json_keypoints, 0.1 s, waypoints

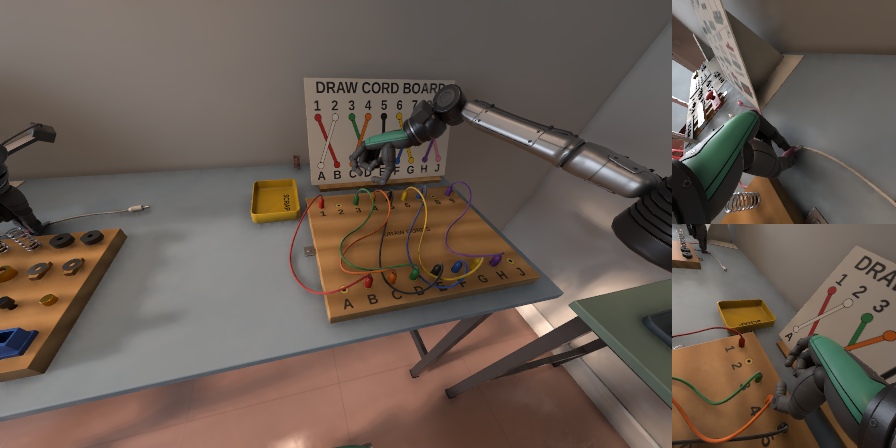R 655 -194 875, -16 26 -95, 76 65 5, 13, tips 17 27 107, 17 67 107, 7 44 74, -10 40 66, -21 39 60. L 648 510 817, 2 0 -100, -36 -93 -1, 0, tips 15 -35 125, 16 -57 127, 6 -44 66, -10 -40 59, -21 -41 53. Base. Camera 213 -19 1165, 71 -18 -68, -19 -98 6
{"right": {"points": [674.4, -225.6, 989.2, 642.0, -205.1, 874.3, 667.4, -183.3, 875.9], "thumb": [17.5, 27.0, 106.7], "index": [17.3, 67.1, 107.4], "middle": [6.6, 43.9, 73.8], "ring": [-9.5, 40.2, 65.8], "little": [-21.1, 39.3, 59.7]}, "left": {"points": [646.5, 509.4, 936.6, 644.7, 500.4, 816.5, 651.9, 519.0, 816.6], "thumb": [14.6, -35.4, 124.9], "index": [15.8, -56.7, 126.6], "middle": [6.1, -44.1, 66.5], "ring": [-9.6, -39.9, 58.6], "little": [-21.5, -40.5, 53.3]}, "base": [0.0, 0.0, 0.000]}

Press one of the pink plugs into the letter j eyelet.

{"right": {"points": [670.8, -224.7, 991.7, 640.1, -204.9, 876.1, 665.3, -182.8, 878.1], "thumb": [17.4, 26.4, 106.4], "index": [17.4, 67.3, 107.4], "middle": [6.6, 43.1, 73.1], "ring": [-9.6, 41.2, 65.1], "little": [-21.3, 39.4, 59.5]}, "left": {"points": [646.7, 507.6, 934.6, 644.2, 498.3, 814.5, 651.6, 517.1, 814.6], "thumb": [15.9, -49.6, 120.7], "index": [18.7, -41.2, 121.6], "middle": [6.0, -44.0, 64.5], "ring": [-9.7, -40.0, 57.9], "little": [-21.3, -41.0, 52.1]}, "base": [0.3, 0.1, 0.000]}
